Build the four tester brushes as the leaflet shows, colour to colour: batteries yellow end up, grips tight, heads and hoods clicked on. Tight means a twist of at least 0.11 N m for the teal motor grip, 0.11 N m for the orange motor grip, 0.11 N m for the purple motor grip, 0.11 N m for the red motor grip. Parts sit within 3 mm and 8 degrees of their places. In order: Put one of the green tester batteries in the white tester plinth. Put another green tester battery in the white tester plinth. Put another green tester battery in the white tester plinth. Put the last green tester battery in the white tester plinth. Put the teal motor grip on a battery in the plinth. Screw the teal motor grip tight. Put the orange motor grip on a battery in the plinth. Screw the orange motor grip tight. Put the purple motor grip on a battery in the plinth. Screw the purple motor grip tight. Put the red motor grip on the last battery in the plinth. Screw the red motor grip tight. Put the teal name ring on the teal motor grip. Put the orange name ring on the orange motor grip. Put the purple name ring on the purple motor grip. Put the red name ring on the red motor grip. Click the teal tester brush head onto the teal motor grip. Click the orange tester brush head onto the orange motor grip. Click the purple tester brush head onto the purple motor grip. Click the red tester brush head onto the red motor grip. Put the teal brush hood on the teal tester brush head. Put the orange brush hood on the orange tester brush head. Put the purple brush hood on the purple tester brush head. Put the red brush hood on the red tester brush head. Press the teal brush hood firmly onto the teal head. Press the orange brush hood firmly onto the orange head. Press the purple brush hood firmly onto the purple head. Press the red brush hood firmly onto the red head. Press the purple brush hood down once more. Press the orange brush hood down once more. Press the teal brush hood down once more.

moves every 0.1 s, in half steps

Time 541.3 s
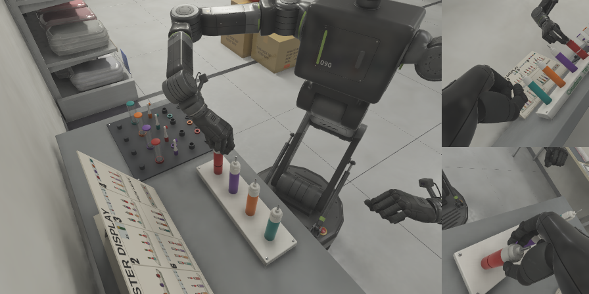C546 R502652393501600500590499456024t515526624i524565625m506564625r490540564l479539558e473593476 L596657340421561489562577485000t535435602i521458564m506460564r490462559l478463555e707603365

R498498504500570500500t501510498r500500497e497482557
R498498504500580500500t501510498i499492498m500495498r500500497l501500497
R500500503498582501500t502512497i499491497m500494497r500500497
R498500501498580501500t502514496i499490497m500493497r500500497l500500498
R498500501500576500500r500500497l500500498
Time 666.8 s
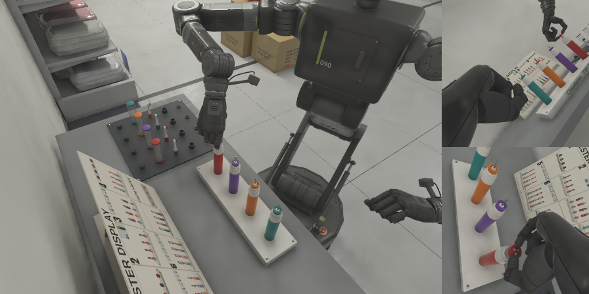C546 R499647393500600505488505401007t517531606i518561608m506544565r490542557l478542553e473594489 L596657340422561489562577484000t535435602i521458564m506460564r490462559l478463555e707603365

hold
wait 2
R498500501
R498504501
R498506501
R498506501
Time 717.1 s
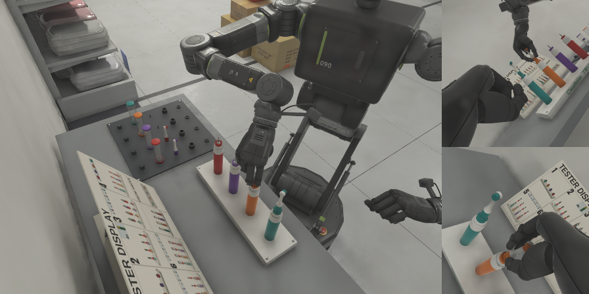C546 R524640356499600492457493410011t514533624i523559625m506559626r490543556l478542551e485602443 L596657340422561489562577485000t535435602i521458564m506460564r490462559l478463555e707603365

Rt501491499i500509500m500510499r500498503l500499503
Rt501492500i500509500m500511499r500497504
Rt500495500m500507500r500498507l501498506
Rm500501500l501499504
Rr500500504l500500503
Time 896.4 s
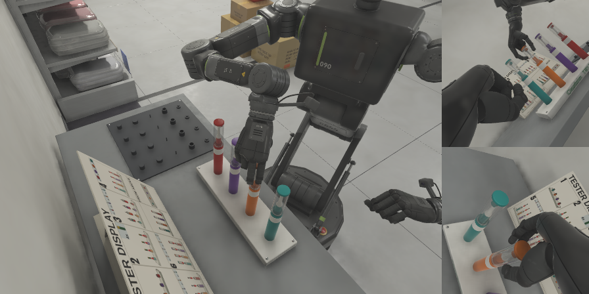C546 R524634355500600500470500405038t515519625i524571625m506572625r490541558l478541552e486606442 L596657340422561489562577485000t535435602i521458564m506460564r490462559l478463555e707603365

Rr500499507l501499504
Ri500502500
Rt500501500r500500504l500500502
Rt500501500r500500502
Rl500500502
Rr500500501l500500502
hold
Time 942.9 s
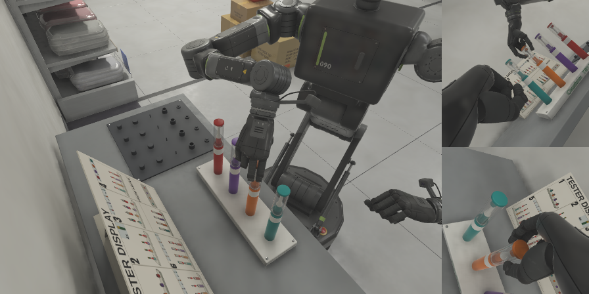C546 R524633356499600500470500405028t515525625i524570625m507567626r490541563l478539557e486605441 L596657340422561489562577485000t535435602i521458564m506460564r490462559l478463555e707603365

Rt500497500i500503500m500503500
Rt500494500i500505500m500508500
Rt500492500i500507500m500510500r500500501l500500502
Ri500504500r500500502
hold
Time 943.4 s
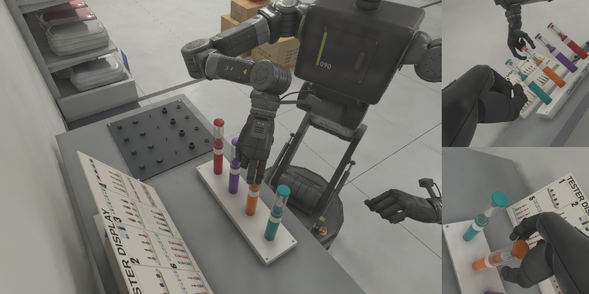C546 R524633356499600500470500405046t515517625i524577626m507578626r490541565l478539559e486605441 L596657340422561489562577485000t535435602i521458564m506460564r490462559l478463555e707603365

Rm500500499r500499501
Rr500499501l501500501
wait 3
R500490503
R501478502
R500466500
R498460501
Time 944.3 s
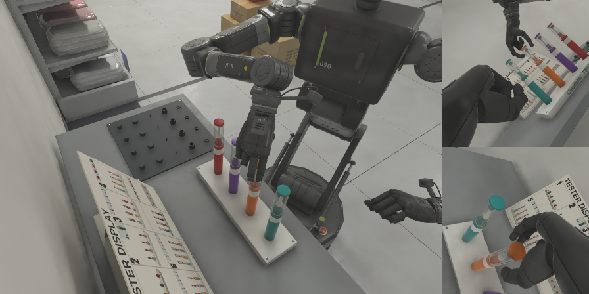C546 R524629356499600500470500405046t515516625i524577626m507577625r490540566l479539560e486603441 L596657340422561489562577485000t535435602i521458564m506460564r490462559l478463555e707603365

R500450503e499468493
R503446500e501464489
R513454481
R526472459
R534486444
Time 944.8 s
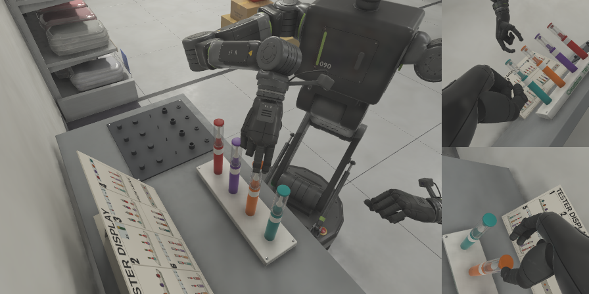C546 R527618351499600500470500405046t515516625i524577626m507577625r490540566l479539560e489596435 L596657340422561489562577484000t535435602i521458564m506460564r490462559l478463555e707603365

R537496444
R535498451
R530500458
R520506468
R515512477
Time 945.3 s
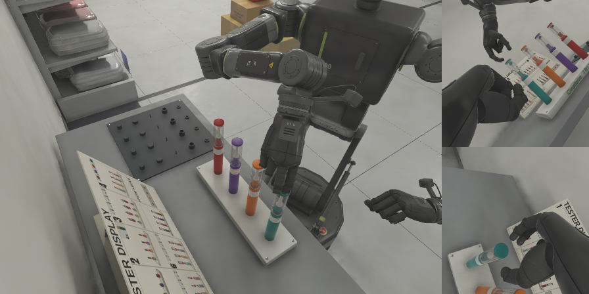C546 R535619338499600500470500405046t515516625i524577626m507577625r490540566l479539560e498595424 L596657340422561489562577485000t535435602i521458564m506460564r490462559l478463555e707603365

R507514489
R502512496
R498506501
hold
hold
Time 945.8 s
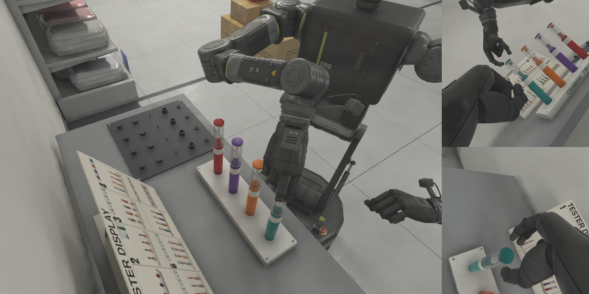C546 R536622336499600500470500405046t515516625i524577626m507577625r490540566l479539560e500596423 L596657340422561489562577484000t535435602i521458564m506460564r490462559l478463555e707603365

hold
R500504503i500499500
R500512503t500501500
R498520501t500504500i500498500m500499500r500500499l500500499
R498524501t500502500i500498500m500498500r499500500l499500500
R500528503t500503500i500498500r500500499l500500499
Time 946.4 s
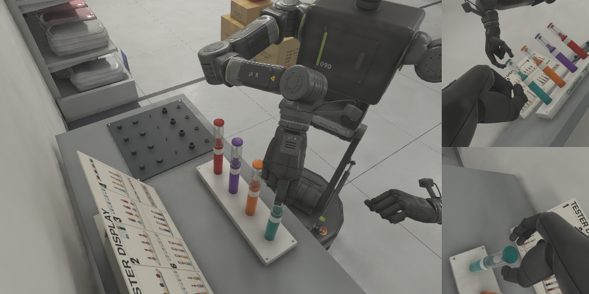C546 R536626336499600500470500405042t515519625i524576626m507576625r490540566l479539559e499599423 L596657340422561489562577485000t535435602i521458564m506460564r490462559l478463555e707603365

R500528503t500503500i500498500r500501498l500500499e498510504
R500526503t500502500r500500501l501500500
R500522503t500500499m500499500r500500501l500500501
R503516503t500499500
R501508502
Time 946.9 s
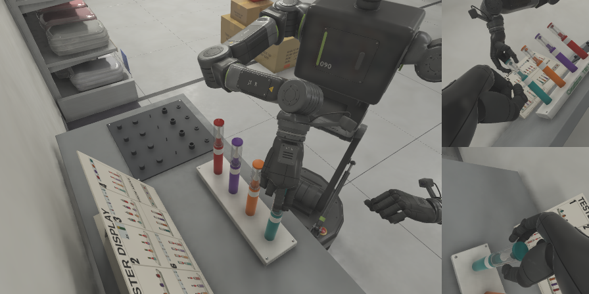C546 R536632336499600500470500405039t515520624i524574625m506574625r490540566l479539559e499602424 L596657340422561489562577485000t535435602i521458564m506460564r490462559l478463555e707603365

R500504503
hold
hold
hold
Rt500506500i500495500m500496501
hold
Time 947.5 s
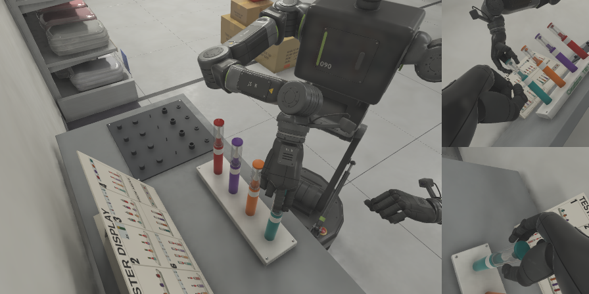C546 R536633336499600500470500405034t515523625i524571626m506572626r490540566l479539559e499602424 L596657340422561489562577485000t535435602i521458564m506460564r490462559l478463555e707603365

Rt500506500i500494500m500495500
Rt500505500i500494500m500494500
Rt500505500i500494500m500494500
Rt500500499i500494500m500494500
Rt500504499i500498499m500498499
Rr500500498l500500499
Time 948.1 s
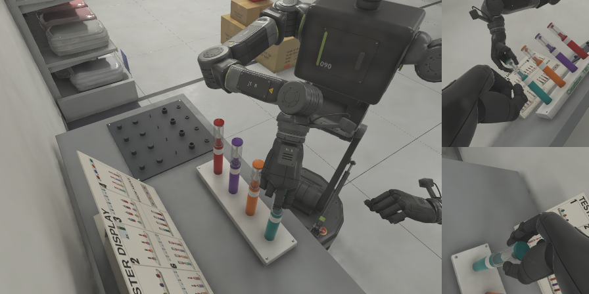C546 R536633336499600500470500405024t515526625i524564626m507566626r490540566l479539559e499602424 L596657340422561489562577485000t535435602i521458564m506460564r490462559l478463555e707603365

Rl500500498
Rr500500498
hold
hold
hold
R500496503
Rt501504499i499498500r500501499l501500499
R500494503
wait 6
R498498501
hold
R500498503
hold
hold
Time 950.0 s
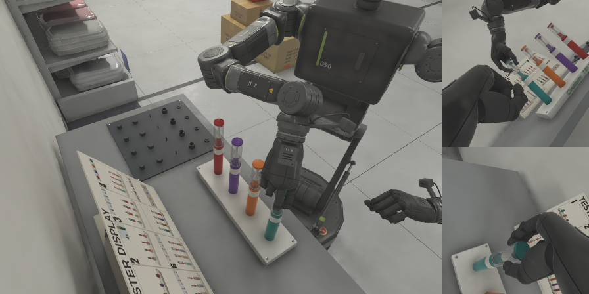C546 R536633336499600500470500405026t515525625i524566626m507567626r490541563l479539557e499602424 L596657340422561489562577485000t535435602i521458564m506460564r490462559l478463555e707603365

Rt500502500i500499500m500499500
Rt500499500i500500501m500500501
Ri500501500m500501500
Rt500498500i500502500m500502500
Rt500498500i500503499m500503499
Rt500497500i500503500m500503500
Rt500493500i500509500m500507500r500500502l500500501
Rt500493500i500509500m500508500l500500502
hold
